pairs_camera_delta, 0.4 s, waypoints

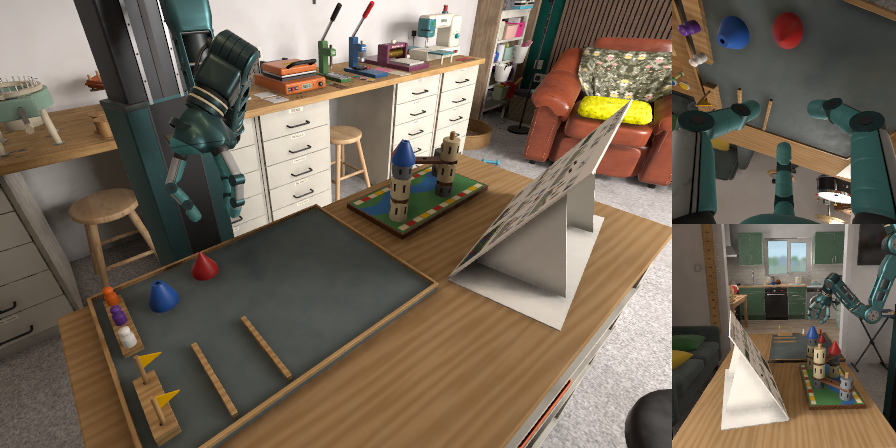R -196 -26 608, 13 96 23, 90 -22 37, 57, tips 0 -37 152, 32 19 152, -32 18 152. Base. Camera 470, -2 -83 -56

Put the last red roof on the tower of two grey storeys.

position x=-56 y=+53 z=+46 rotation rx=+20.0 ry=-4.4 rz=+5.7 grip=-1 thumb thumb_x=+0 thumb_y=+0 thumb_z=+0 index index_x=+0 index_y=+0 index_z=+0 middle middle_x=+0 middle_y=+0 middle_z=+0
